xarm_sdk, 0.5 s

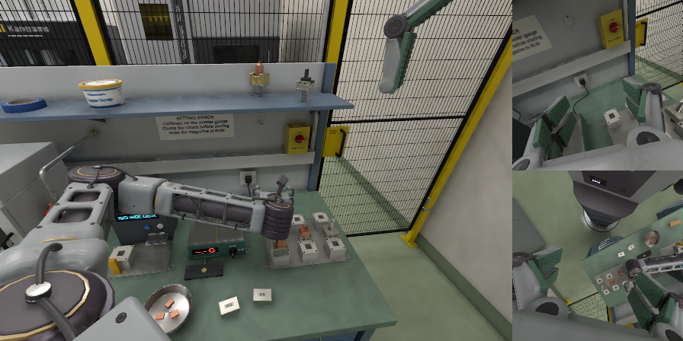R 351 28 711, 0 0 -100, 0 100 0, 112. L 592 370 309, 75 53 -39, 58 -82 0, 87. Camera 97 57 754, 68 52 -52, 61 -79 0
right.set_servo_cartesian([351.2, 27.8, 710.8, -179.9, -0.1, -180.0])
right.set_gripper_position(849)
left.set_servo_cartesian([592.1, 370.3, 309.1, 179.3, -67.3, 35.8])
left.set_gripper_position(664)

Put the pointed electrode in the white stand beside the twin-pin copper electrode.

right.set_servo_cartesian([351.1, 27.9, 710.9, -179.9, -0.1, -180.0])
left.set_servo_cartesian([614.2, 423.0, 421.0, 178.9, -70.4, 29.5])
left.set_gripper_position(714)
